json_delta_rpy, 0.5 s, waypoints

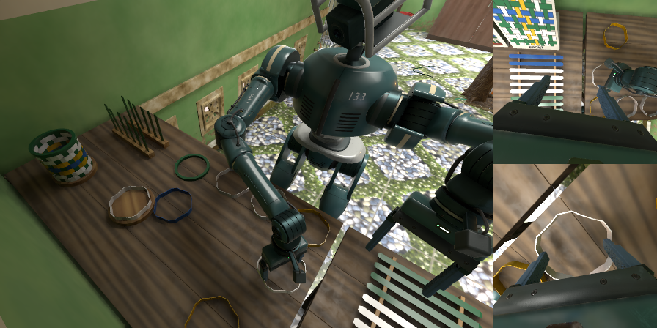R 502 86 43, 5 9 -99, 87 -48 0, 104. L 487 269 319, 38 -10 -92, -25 -97 0, 90. Base. Camera 761 125 732, -57 -37 -74, -56 83 2

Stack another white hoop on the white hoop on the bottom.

{"right": {"position": {"x": 0.0, "y": 0.0, "z": 19.6}, "rotation": {"roll": 0.0, "pitch": 0.1, "yaw": 0.1}, "grip": 0.97}, "base": {"forward": -0.1, "left": 0.0, "turn_left": 0.0}}
